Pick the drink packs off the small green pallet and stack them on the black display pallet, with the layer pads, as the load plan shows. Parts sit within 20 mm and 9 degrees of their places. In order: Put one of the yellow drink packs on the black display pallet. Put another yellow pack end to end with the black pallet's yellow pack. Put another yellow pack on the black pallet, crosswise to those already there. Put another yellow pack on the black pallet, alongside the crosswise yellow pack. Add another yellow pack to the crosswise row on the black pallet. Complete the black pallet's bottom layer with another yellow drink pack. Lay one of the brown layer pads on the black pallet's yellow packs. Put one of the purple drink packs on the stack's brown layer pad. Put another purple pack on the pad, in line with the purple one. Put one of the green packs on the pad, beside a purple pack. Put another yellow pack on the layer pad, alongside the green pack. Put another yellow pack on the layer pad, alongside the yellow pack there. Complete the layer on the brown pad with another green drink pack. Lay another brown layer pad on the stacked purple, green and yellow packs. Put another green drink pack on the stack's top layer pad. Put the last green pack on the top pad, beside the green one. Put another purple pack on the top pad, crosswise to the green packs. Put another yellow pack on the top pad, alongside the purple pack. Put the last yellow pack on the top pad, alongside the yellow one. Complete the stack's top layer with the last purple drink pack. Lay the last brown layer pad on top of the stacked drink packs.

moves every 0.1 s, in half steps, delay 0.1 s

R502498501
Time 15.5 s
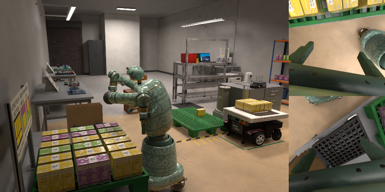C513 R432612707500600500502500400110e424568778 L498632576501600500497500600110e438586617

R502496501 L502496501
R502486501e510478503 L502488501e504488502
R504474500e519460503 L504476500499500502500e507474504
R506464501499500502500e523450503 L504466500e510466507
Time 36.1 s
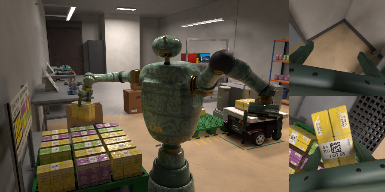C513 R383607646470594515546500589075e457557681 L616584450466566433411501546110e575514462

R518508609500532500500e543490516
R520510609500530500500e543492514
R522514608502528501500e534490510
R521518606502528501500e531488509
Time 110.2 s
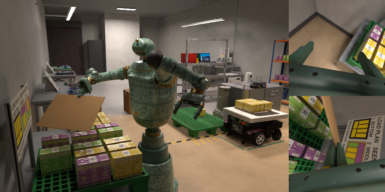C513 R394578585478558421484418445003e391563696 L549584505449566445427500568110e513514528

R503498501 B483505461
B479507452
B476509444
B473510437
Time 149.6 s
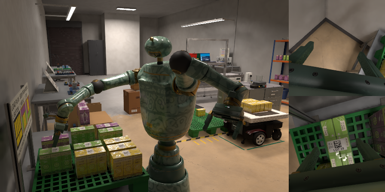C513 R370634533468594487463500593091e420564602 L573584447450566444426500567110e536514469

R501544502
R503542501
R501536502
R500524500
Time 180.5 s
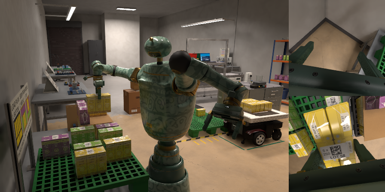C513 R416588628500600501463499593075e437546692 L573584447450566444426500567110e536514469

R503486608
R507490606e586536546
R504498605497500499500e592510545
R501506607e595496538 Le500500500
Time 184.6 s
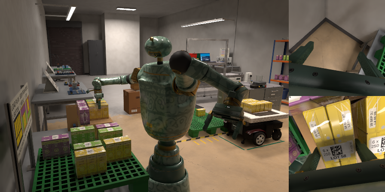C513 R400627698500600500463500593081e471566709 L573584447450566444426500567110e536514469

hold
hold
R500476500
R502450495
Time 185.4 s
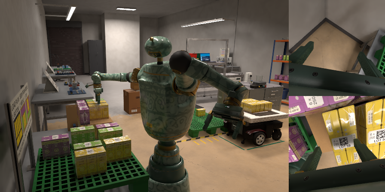C513 R401613690500600500463499593081e470562709 L573584447450566444426501567110e536514469

R514478394
R516488390498500501503e466502489
R520496388e459506484
R523502391e452498481
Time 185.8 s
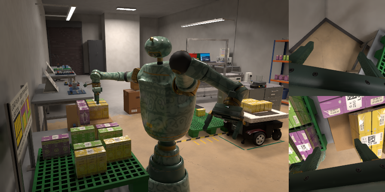C513 R403608667499600501463499593084e464561708 L573584447450566444426501567110e536514469

R523504391e447490479
R526506391e438482471
R528508390e433472467
R529510392497500499503e428460458
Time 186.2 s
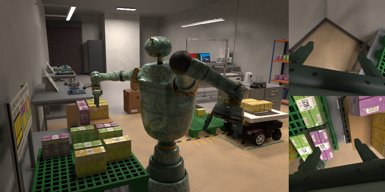C513 R408610644499600501463499593084e453559703 L573584447450566444426501567110e536514469

R529512392
R529514392
R530516391
R533516392
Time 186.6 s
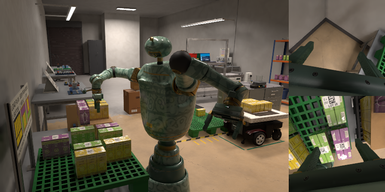C513 R414612621499600501463499593087e436548692 L573584447450566444426501567110e536514469

R533514392
R533514392
R532516395
R535516395497500499503
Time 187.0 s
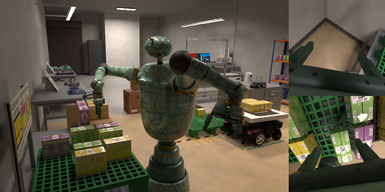C513 R421616599499600501463498593087e420541670 L573584447450566444426501567110e536514469

R535516395
R538516396497502499500
R541516397
R543516398
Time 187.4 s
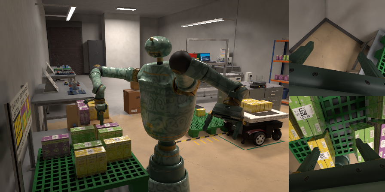C513 R428619576499600501464499593090e412542646 L573584447450566444426501567110e536514469

R546518398
R550518401
R553520403
R556520404
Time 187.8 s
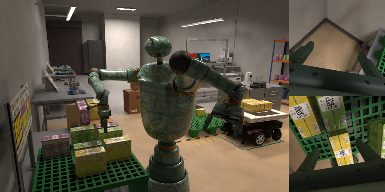C513 R438623555499600501464499593090e412546621 L573584447450566444426501567110e536514469

R554520405
R553520403
R551520403
R546520403
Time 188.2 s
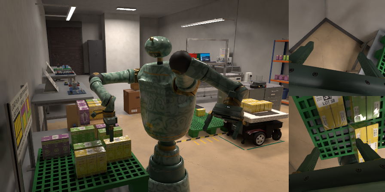C513 R450628535500600501464499593090e419551599 L573584447450566444426501567110e536514469

R541518413
R535514423
R525510442
R515506462
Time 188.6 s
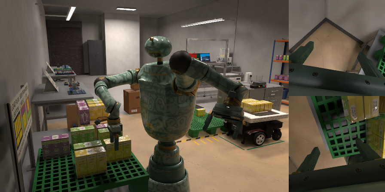C513 R458631517500600501464499593090e431556582 L573584447450566444426501567110e536514469

R506502483
R502500495
hold
hold
hold
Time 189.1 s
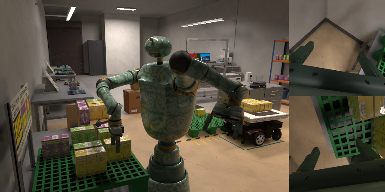C513 R460632514499600500464499593090e435557578 L573584447450566444426500567110e536514469

B499497500
B496490500
B493483501
B491477501
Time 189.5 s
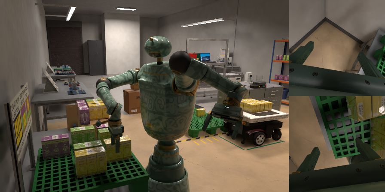C513 R459632515499600500464499593090e435557580 L573584448450566444426500567110e535514471

B488471500
B485465500
B483459501
B482454501
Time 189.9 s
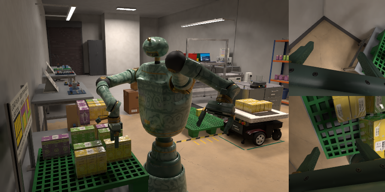C513 R456632530499600500464499593090e432557593 L569584464450566444426500567110e533514484

B480450500
B479448500
B478446501
B478444501
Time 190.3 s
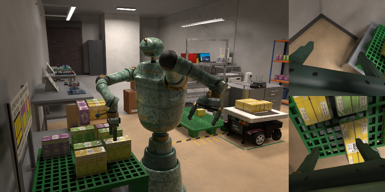C513 R450632553499600500464499593090e427557615 L564584487450566444426500567110e528514506

B478444501
B477445501
B478446501
B479448500
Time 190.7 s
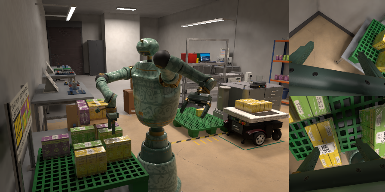C513 R445632578499600500464500593090e421557639 L559584512450566444425500567110e522514531

B480452500
B482456501
B484460501
B486466500
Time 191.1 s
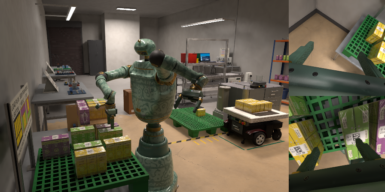C513 R440632599499600500463500593090e416557661 L554584533450566444425501566110e517514553

B489472500
B492479500
B494486500
B497493500
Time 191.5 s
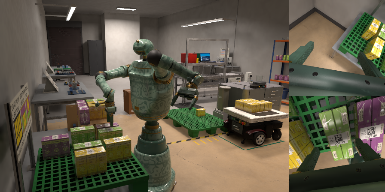C513 R437632611499600500463500593090e413557674 L551584545451566444425501566110e514514566

hold
hold
hold
hold
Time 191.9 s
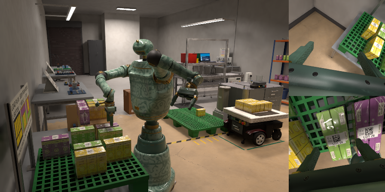C513 R437632611499600500463499593090e412557676 L551584545450566444425500566110e514514568

hold
hold
R500502500
R502514499
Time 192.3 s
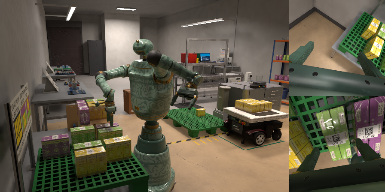C513 R437632611499600500463500593090e412557676 L551584546450566444425500566110e514514568

R501530497499498498500
R501542497
R500546500
R500546500
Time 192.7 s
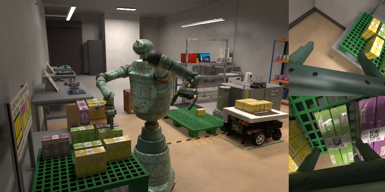C513 R437639611500600500463500593090e413561675 L551584546450566444425500566110e514514568

R500542500
R500534500
R500524500
R501512502
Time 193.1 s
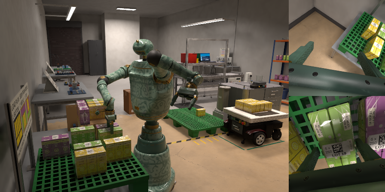C513 R437648611500600500463500593090e416567675 L551584546450566444425500566110e514514568

hold
hold
R500498500500500500473
hold
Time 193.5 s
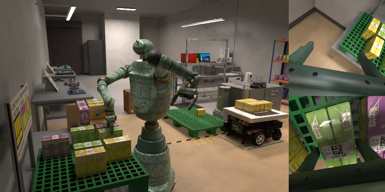C513 R437649611500600500463500593090e416568675 L551584546450566444425500566110e514514568

hold
hold
R500496500
R500476500
R501450502
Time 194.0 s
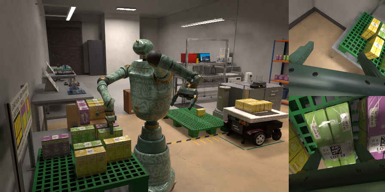C513 R437649611500600500462500593075e416568675 L551584546450566444425500566110e514514568

R502414499
R502382499
R502372499
R501376502
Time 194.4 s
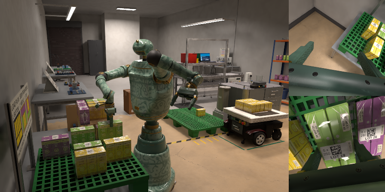C513 R437631611500600501462500593075e413558675 L551584545450566444425500566110e514514568

R499384510
R495390523
R484412554
R476438582
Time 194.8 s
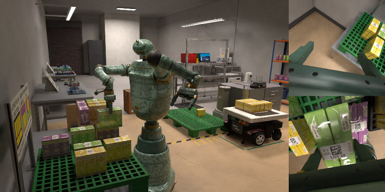C513 R436610614500600500462500593075e409544679 L551584545450566444425500566110e514514568

R467464598
R462482601
R462496601
R463504598
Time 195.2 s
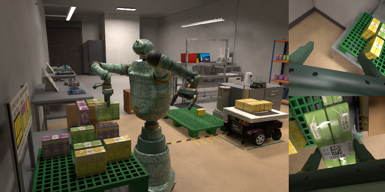C513 R429605635500600499462501593075e397538696 L551584545450566444425500567110e514514568

R463512598
R461520599
R462524596502502499500
R462524592
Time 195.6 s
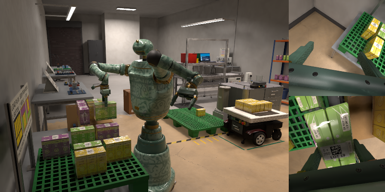C513 R421611656500600499462500593075e390540716 L551584546450566444425500567110e514514568

R468520582
R472516570
R480510550
R486504533
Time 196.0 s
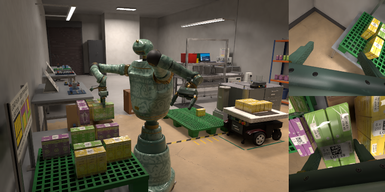C513 R414617672500600500463500593075e388543735 L551584546450566444425500567110e514514568

R494496517
hold
hold
hold
hold
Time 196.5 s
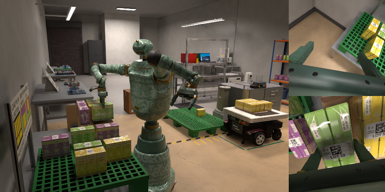C513 R412618675501600500463500593075e388544740 L551584546451566444425501566110e514514568

hold
R503488501
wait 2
R503490501
hold
R501492502
R492500507
R482510510
R482518510499502503500
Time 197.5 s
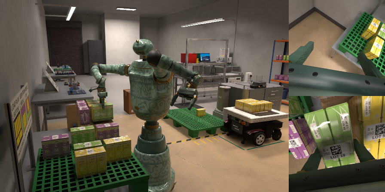C513 R411620676500600500463500593075e388545741 L551584545450566444425500566110e514514568

R488518507
R496514505500500500500
R501518502500500500510
R503512501500500500506
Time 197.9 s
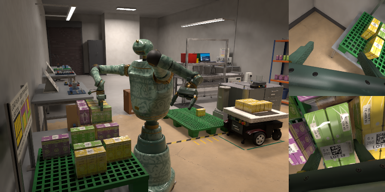C513 R408625677500600500464500593077e388548743 L551584546450566444425501566110e514514568

hold
hold
hold
hold
R499478503
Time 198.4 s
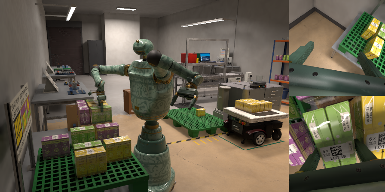C513 R409626677500600500464500593080e388549742 L551584546450566444425500566110e514514568

R498454505
R487434523
R475428546500500500494
R462436569
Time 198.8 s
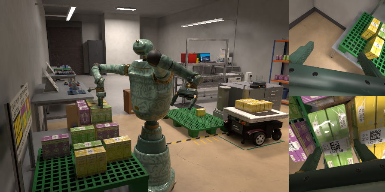C513 R408618679500600500464500593081e389545746 L551584545450566444425500566110e514514568

R455454584501500502484
R449466590
R447474591502500499487
R447480591
